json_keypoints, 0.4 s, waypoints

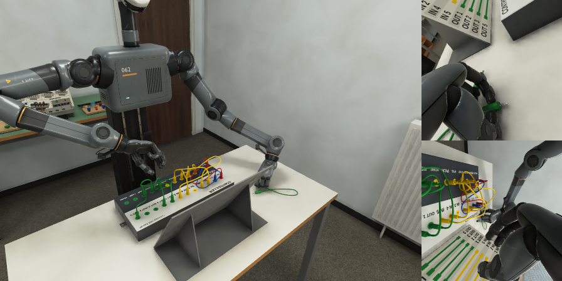R 380 -103 237, 70 25 -67, -34 94 0, 35, tips 16 21 124, 26 73 125, 6 73 125, -13 40 66. L 506 380 -2, 0 0 -100, -37 93 0, 1, tips 18 -32 107, 25 -56 108, 6 -44 68, -13 -40 60. Base. Camera 1104 -448 763, -68 57 -46, 63 77 2
{"right": {"points": [296.0, -133.3, 317.6, 389.4, -129.4, 237.4, 370.7, -77.3, 237.3], "thumb": [16.3, 21.2, 123.5], "index": [25.9, 73.1, 124.6], "middle": [5.6, 72.9, 124.6], "ring": [-13.1, 39.8, 66.4]}, "left": {"points": [505.9, 379.9, 118.2, 502.0, 390.1, -1.7, 509.7, 370.6, -1.8], "thumb": [17.6, -32.5, 106.7], "index": [24.8, -56.2, 108.1], "middle": [5.6, -43.7, 68.2], "ring": [-13.3, -40.4, 59.8]}, "base": [0.0, 0.0, 0.000]}

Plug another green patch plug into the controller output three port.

{"right": {"points": [296.1, -133.1, 317.6, 389.5, -129.2, 237.4, 370.8, -77.3, 237.2], "thumb": [16.4, 21.6, 123.6], "index": [25.8, 72.4, 124.6], "ring": [-13.3, 39.8, 66.5]}, "left": {"points": [505.1, 380.0, 121.6, 501.2, 389.8, 1.6, 508.7, 371.2, 1.5], "thumb": [18.4, -35.4, 105.9], "index": [24.8, -52.1, 107.3], "middle": [5.6, -44.7, 65.5], "ring": [-13.2, -41.4, 58.8]}}
